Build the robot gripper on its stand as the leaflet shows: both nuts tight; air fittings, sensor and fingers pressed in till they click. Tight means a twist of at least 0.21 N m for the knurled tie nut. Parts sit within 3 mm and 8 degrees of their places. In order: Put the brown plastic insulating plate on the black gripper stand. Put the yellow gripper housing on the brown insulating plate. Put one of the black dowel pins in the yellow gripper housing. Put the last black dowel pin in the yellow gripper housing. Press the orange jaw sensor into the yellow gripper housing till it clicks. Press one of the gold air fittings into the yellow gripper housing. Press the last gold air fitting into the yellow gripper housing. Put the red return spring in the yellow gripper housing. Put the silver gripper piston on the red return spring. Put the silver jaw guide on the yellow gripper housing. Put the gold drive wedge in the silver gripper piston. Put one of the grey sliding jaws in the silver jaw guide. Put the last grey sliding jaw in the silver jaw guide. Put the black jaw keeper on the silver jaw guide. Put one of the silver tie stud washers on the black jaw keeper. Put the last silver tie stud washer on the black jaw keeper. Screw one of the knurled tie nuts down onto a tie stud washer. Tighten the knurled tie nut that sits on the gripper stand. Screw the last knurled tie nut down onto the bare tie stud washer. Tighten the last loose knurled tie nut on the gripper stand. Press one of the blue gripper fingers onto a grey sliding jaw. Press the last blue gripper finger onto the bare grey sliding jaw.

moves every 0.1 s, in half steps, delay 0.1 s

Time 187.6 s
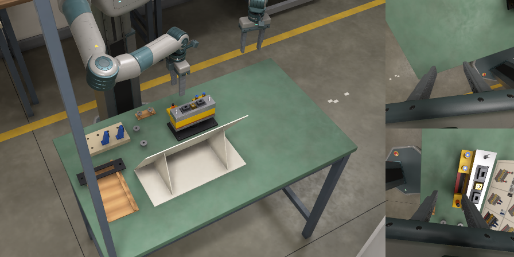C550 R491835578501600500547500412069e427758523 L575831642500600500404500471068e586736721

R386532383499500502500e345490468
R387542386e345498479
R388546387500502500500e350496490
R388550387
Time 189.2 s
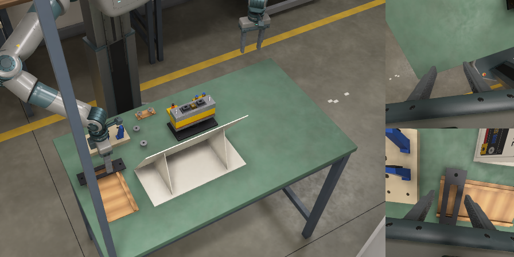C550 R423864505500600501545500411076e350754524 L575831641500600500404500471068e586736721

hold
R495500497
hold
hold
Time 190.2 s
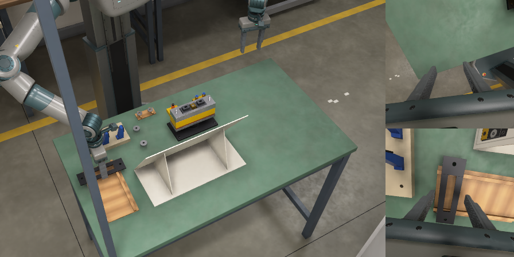C550 R418867500500600500545500411076e349755524 L575831641500600500404500471068e586736721

hold
R496504502500502500500
R496510502
R496518502
R496522502
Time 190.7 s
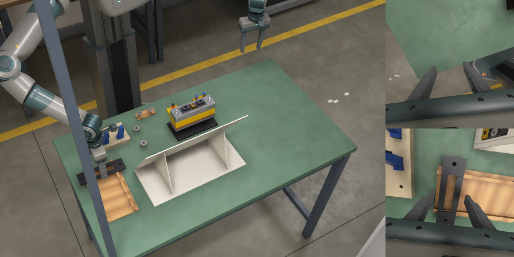C550 R418868500500600500545500410076e349755524 L575831641500600500404500471068e586736721

R498518503499500502500
R499512502
hold
hold
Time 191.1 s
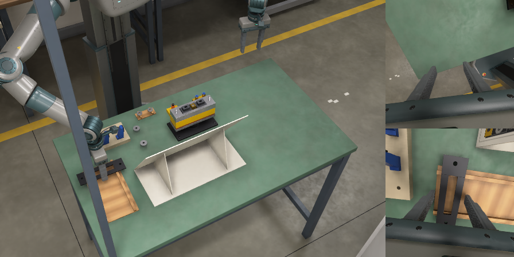C550 R418871501500600500545500410076e350757524 L575831641500600500404500471068e586736721

hold
R499498502500500500460
R499498502500500500460
R499498502500500500460
R499498502500500500490
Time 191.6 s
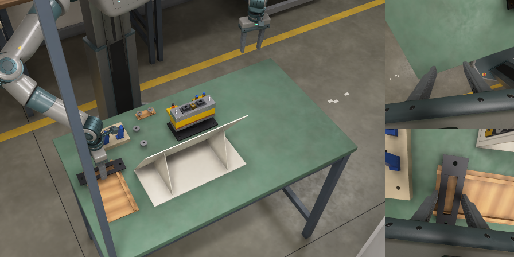C550 R418871501500600500545500410055e351757524 L575831641500600500404500471068e586736721

R499498502500500500490
R499498502500500500490
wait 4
R499484502
R499464502
R499432502
R499410502e478458501
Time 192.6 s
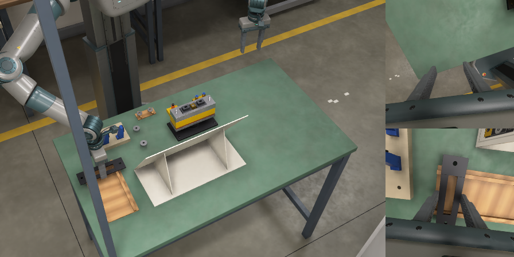C550 R418870501500600500545500410055e350756524 L575831641500600500404500471068e586736721

R498412503
R500428504
R498456503
hold
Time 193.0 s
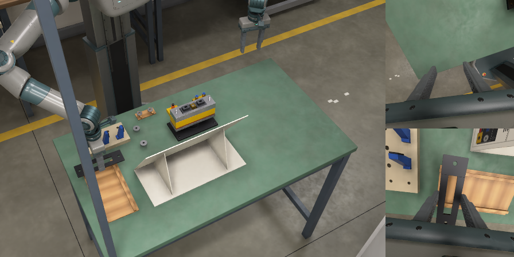C550 R418858501500600500544500410055e346750525 L575831641500600500404500471068e586736721

hold
hold
hold
R512492512
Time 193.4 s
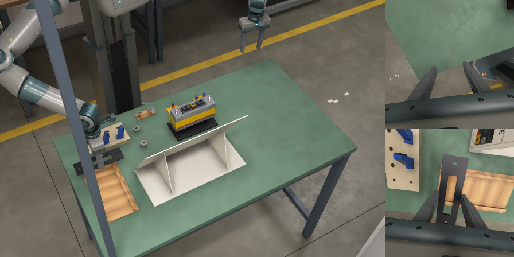C550 R418854501499600500545500410055e345749525 L575831641500600500404500471068e586736721

R527486521
R559476542
R585466560
R609456579500498500500
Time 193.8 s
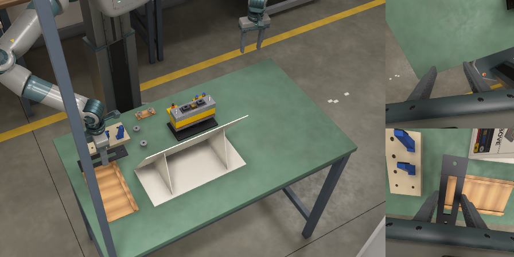C550 R423852505500600500544500410055e347749524 L575831641500600500404500471068e586736721

R622450589e594502468
R627448595e608500467
R631448597e619498469
R631448597501498498500e630498473
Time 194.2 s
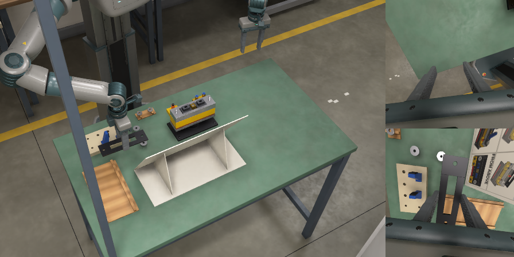C550 R441845517499600500545500411055e361750519 L575831641500600500404500471068e586736721

R631450597e636500479
R631452597e642498485
R633456598e653500494
R633468598500498500500e661504503
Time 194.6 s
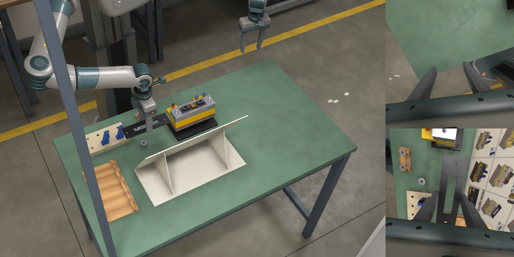C550 R465837534500600500546500411055e382749515 L575831641500600500404500471068e586736721

R636482600e662510513
R636492600e662518525
R636496600499498497500e661518535
R627502595e651518544
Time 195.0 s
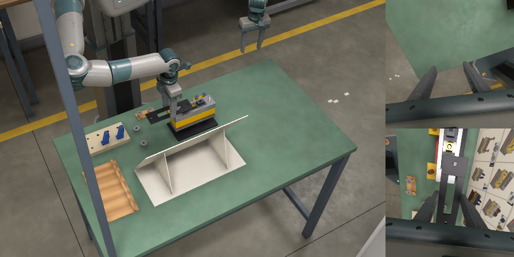C550 R488834550499600500546501411055e408750517 L575831641500600500404500471068e586735721

R615508588e635520548
R590512568e603520543
R562512549e571518533
R531508526e542508520
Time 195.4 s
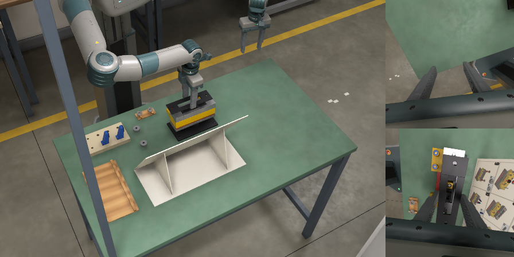C550 R507835564499600500547500412055e431753524 L575832642500600500404500471068e586735721

R512504512e518502509
Re507504504
hold
hold
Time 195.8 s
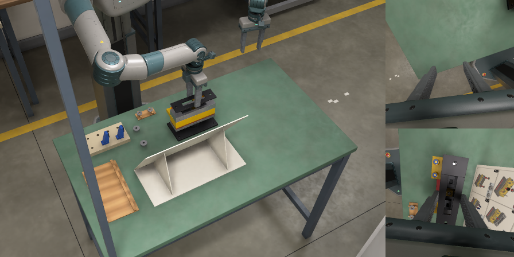C550 R510836566500600500547500412055e436754526 L575831642500600500404500471068e586736721

hold
hold
hold
R495496497
hold
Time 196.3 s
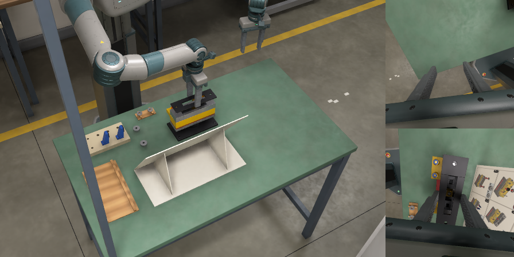C550 R510836566500600500547500412055e436755526 L575832642500600500404500471068e586735721

hold
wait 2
R496498502500498500500
R495498504501498503500
R493502503
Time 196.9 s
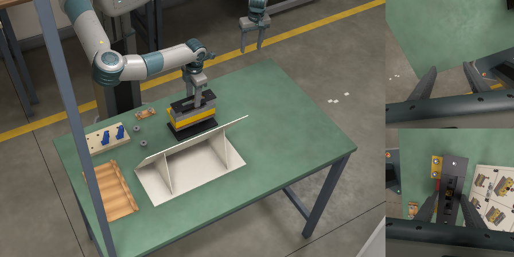C550 R510836566500600500547500412055e436754526 L575832642500600500404500471068e586735721

R493506503
R495510501
R497512501
R497512501
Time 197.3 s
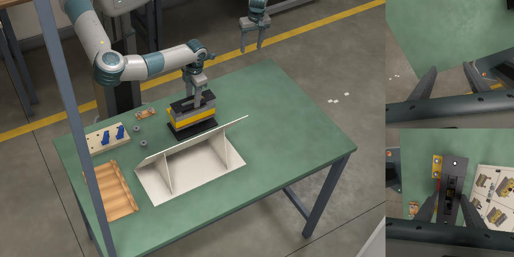C550 R509837566499600500548501412055e436755526 L575832642500600500404500471068e586735721

R497514501
R497512501
R497510501
R497508501
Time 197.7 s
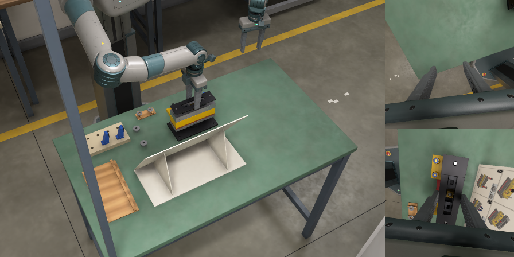C550 R509840566499600500548501412055e436757527 L575832642500600500404500471068e586735721

R497508501
hold
hold
hold
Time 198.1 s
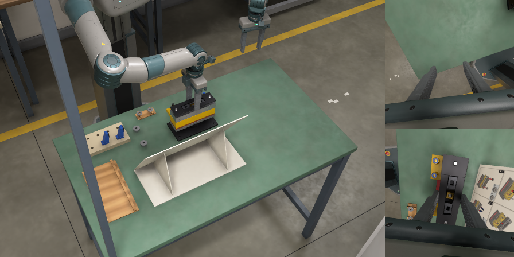C550 R509842566499600500548501412055e436758527 L575832642500600500404500471068e586735721

hold
R496502500
R496506500
R496510500
R497510501
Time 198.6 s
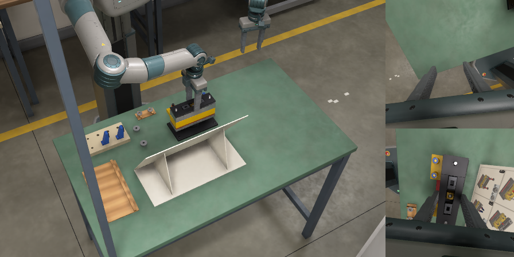C550 R509842566499600500548501412055e436758527 L575832642500600500404500471068e586735721

R497510501
R497506501
hold
hold
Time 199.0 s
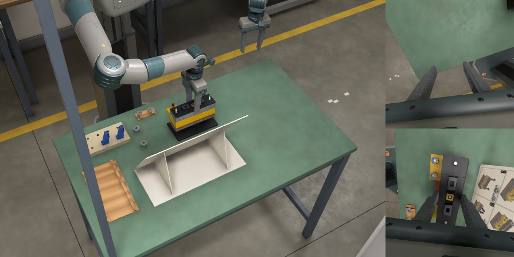C550 R509844566499600500548500412055e436759527 L575831642500600500404500471068e586735721

R497502501500500500515
R497502501500500500512
R497500501
hold
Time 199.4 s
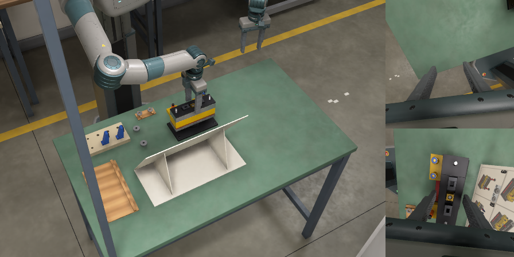C550 R509845566499600500548500412067e436760527 L575832642500600500404500471068e586736721

R495496501
R489486503
R481472505
R458452508
R431438515
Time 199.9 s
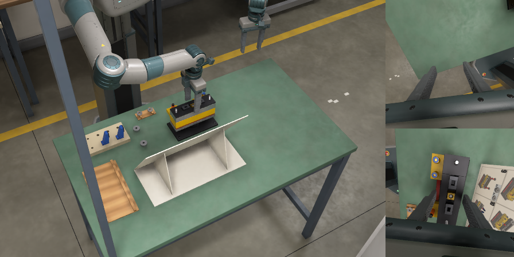C550 R509844566499600500548500412067e435759527 L575832642500600500404500471068e586735721

R397438520
R372454526500500500472
R363496527e411500470
R366540529e413524478
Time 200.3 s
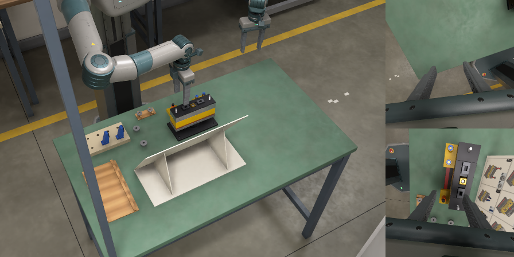C550 R495834569500600500548500412064e425754522 L575832642499600500404499471068e586735721

R374578527
R381596527
R385604525502500501500
R387604526
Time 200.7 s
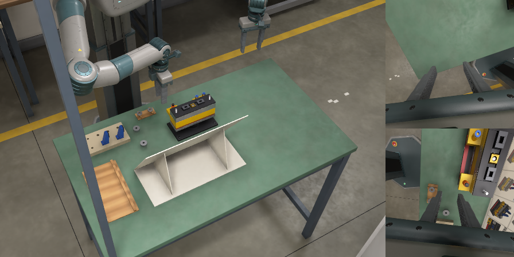C550 R474843574500600499548500412039e411760519 L575831642500600500404500471068e586736721

R392600524
R403590521
R425570516
R449548511e463524508
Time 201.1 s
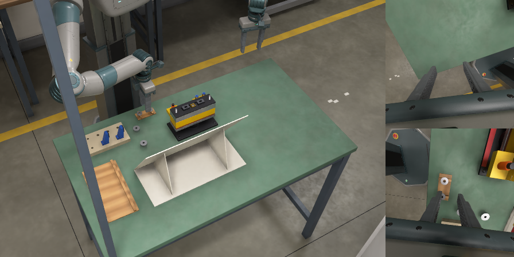C550 R456860577500600500548500412039e397772521 L575831642500600500404500471068e586736721

R471526506
R488512504
R493504503
hold
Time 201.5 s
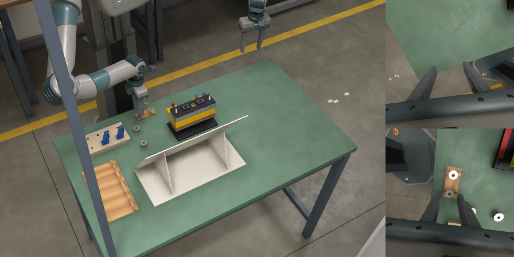C550 R450867579500600500548500412039e392775522 L575831642500600500404500471068e586735721

hold
hold
R500504500
R500512500499500497500
R500520500
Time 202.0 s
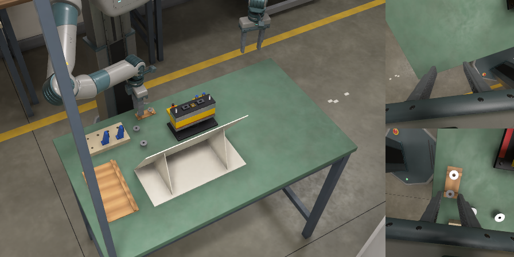C550 R450867579499600500548500412039e392775522 L575831642500600500404500471068e586735721

R500522500
R499518502
R499514502
hold
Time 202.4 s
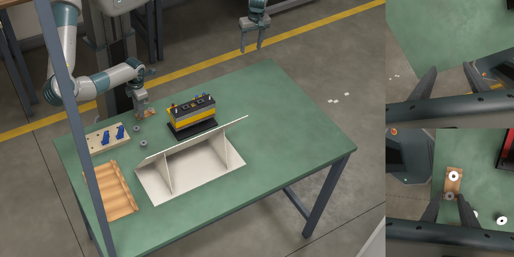C550 R450870579500600500548500412039e392777523 L575831642500600500404500471068e586735721

hold
hold
R497498501500500500460
hold
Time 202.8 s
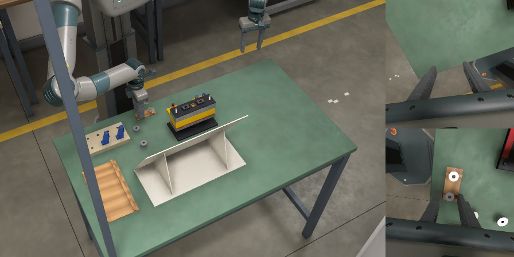C550 R450872579500600500548500412039e392778523 L575831642500600500404500471068e586735721

hold
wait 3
R497484501
R497466501
R500434500
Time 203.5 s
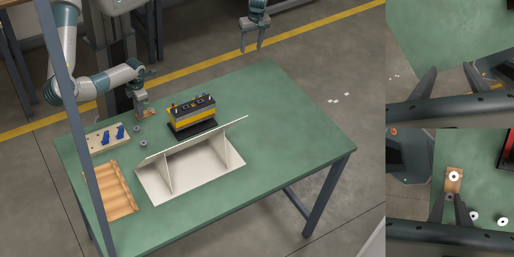C550 R450871579500600500548500412023e392778523 L575831642500600500404500471068e586735721

R497412501e507450481
R497414501e510448480
R496432502
R497458501
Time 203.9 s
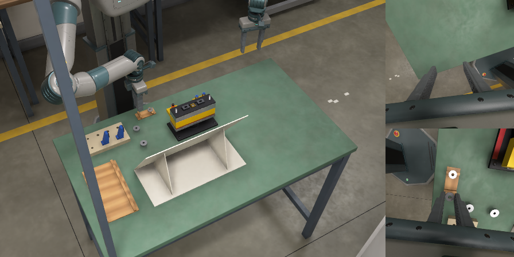C550 R450859579501600500548499412023e392771520 L575832642500600500404500471068e586736721

hold
hold
R497498501
hold
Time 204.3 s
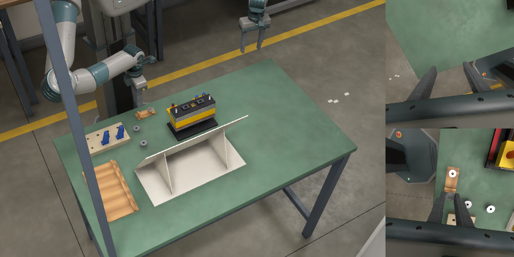C550 R450854579500600500548500412023e393768519 L575831642500600500404500471068e586736721

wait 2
R511490493
R526478483
R559458463
R588442446
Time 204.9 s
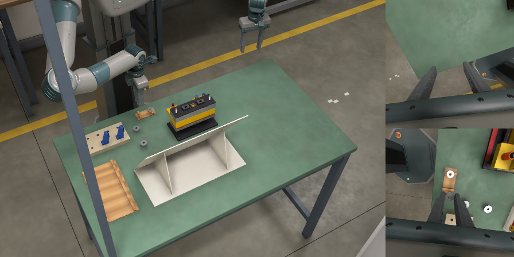C550 R453852577500600500548500412023e394767519 L575831642500600500404500471068e586736721

R614430430e563434489
R628424423e572430492
R631430422
R624442425 L497498501
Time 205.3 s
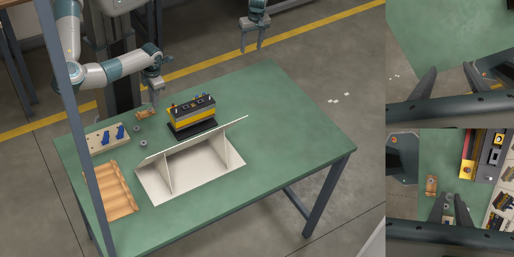C550 R469843567500600500548500412023e403758517 L575831641500600500404500471068e586735721

R599468440
R568492457
R535504477
R513506489
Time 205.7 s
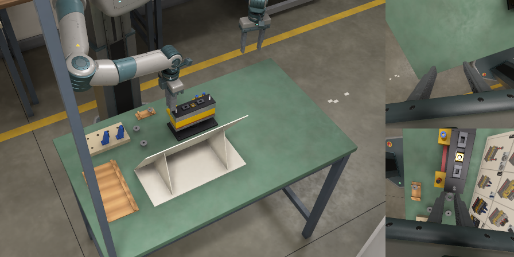C550 R488837556500600500548501412023e413752518 L575832642500600500404500471068e586736721

R502502497
hold
hold
R506498506
R514498508
